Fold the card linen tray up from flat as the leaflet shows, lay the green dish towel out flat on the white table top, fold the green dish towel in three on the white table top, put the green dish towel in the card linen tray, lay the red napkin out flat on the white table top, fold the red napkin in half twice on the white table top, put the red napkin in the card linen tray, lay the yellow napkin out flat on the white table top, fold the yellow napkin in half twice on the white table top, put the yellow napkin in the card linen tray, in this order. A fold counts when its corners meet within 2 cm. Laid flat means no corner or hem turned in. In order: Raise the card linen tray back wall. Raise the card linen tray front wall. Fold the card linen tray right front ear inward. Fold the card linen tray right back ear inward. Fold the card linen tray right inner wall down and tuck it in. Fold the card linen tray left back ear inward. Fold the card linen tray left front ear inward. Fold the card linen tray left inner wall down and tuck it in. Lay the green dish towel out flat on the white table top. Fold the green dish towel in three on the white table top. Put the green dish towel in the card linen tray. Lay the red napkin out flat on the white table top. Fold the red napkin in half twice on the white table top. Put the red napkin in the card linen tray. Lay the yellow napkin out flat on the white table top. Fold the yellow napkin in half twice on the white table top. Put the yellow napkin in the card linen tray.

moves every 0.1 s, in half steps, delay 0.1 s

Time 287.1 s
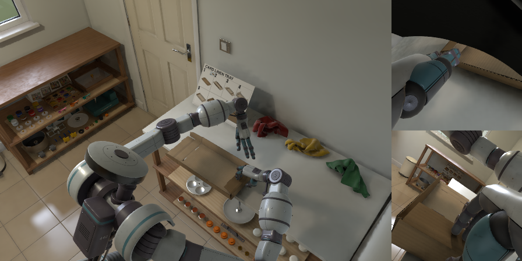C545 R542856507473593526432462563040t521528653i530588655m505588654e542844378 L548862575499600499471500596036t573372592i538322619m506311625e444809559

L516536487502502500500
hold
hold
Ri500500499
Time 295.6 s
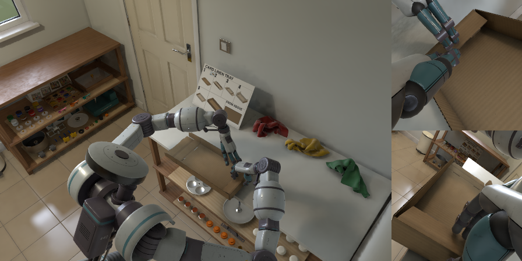C545 R538859511490599509426487566044t521526653i529590654m506590655e545840387 L522862556494599510446488583036t573372592i538323619m506310625e405817584

R496514503495500495500t501510498i500495499m500498499 Lm499502503
R498516502493500495500t502520496i500489498m500495499
R498518500493500493500i500489498m500495499 Lm501500500
R500516500493500493500t501510498i500495499m500496500 Lm501499498
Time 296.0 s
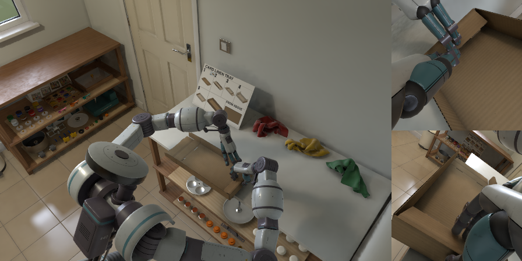C545 R537861511494600506426492567034t522532652i530586654m506588653e545840388 L522863556493599511446487583035t573372592i538323619m505312628e405817584

R500516500495500493500t500504499 Lm501498498
R500516502495500495500t500503499i500495499m500496499
R502516500495500495500t500504500
R504514499493500495500i500497500
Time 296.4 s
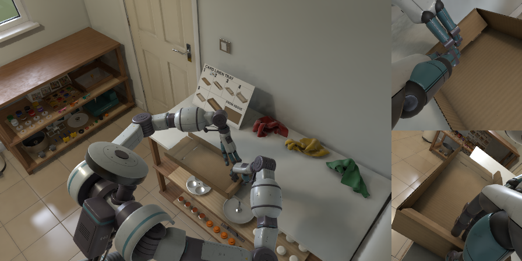C545 R537863511498600502426497567025t522538651i530582653m506585653e546839389 L522863556493599511445487583036t573372592i538323619m506310626e405817584

R504512497495500495500t500506499m500498500
R504510497495500497500i500497500m500498500
R504510497495500497500t500506499i500496500
Ri500495499m500498500
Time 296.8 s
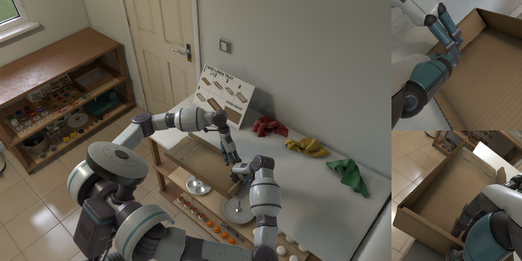C545 R538864510501600499425501567021t522540651i530581653m506582653e546838390 L522863556493599511445487583036t573372592i538323619m506310626e405817584

Rt500506499i500495499m500497500
Rt500507498i500494499m500497500
Rt501508498i500493499m500497500
Rt501509498i500493499m500497500
